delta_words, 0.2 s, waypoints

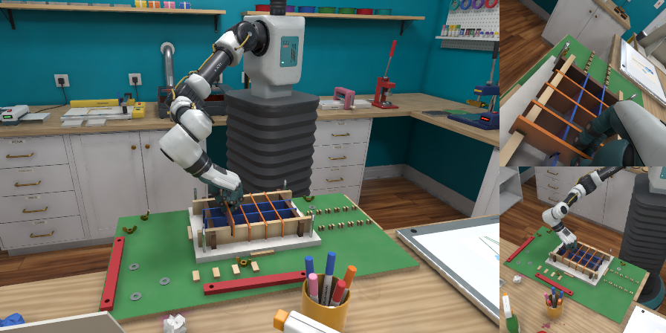R -54 437 749, 5 100 3, 98 -5 20, 0, tips 14 40 125, 24 53 126, 6 54 125, -10 42 56, -22 42 51. Base. Camera 522, 1 39 92, 100 -2 0

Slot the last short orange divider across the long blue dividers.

R left 2 down 2 tipaway 0 open 1t502519493i498490496m499492496r500500500l501500500 B500500500
